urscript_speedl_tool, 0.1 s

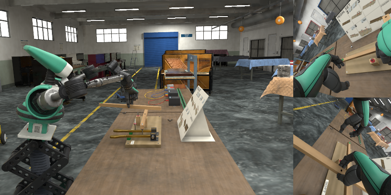R -116 348 1634, 0 100 1, 27 -1 96, 16, tips 15 31 124, 24 62 125, 8 62 125, -10 43 56, -22 42 51. L -133 294 1796, -5 98 17, -93 2 -37, 51, tips 15 -14 124, 23 -80 125, 6 -80 125, -10 -40 66, -21 -39 59. Base. Camera 1376, 0 18 98, 100 2 0

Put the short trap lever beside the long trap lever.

speedl(in_tool([-0.008, 0.065, 0.003, -0.01, -0.04, 0.93]), a=5) # right
rq_move(252) # right
set_thumb([0.000, 0.000, 0.000]) # right
set_index([0.000, 0.000, 0.000]) # right
set_middle([0.000, 0.000, 0.000]) # right
set_ring([0.000, 0.000, 0.000]) # right
set_little([0.000, 0.000, 0.000]) # right
speedl(in_tool([-0.031, -0.063, -0.005, 0.01, 0.35, 0.26]), a=5) # left
rq_move(120) # left
set_thumb([0.000, 0.000, 0.000]) # left
set_index([0.000, 0.000, 0.000]) # left
set_middle([0.000, 0.000, 0.000]) # left
set_ring([0.000, 0.000, 0.000]) # left
set_little([0.000, 0.000, 0.000]) # left
set_base([0.000, 0.000, 0.00])
